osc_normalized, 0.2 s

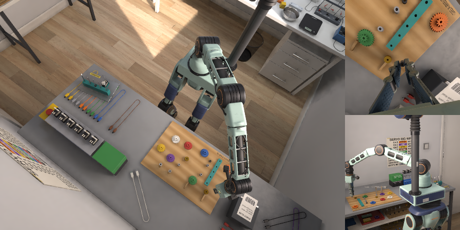R 524 448 78, 1 0 -100, -82 57 0, 13. Base. Camera 781 187 1173, -39 -14 -91, -56 82 11

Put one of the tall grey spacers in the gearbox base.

[-0.004, -0.001, 0.034, 0.000, 0.000, 0.000, 0.88, 0.000, 0.000, 0.000]
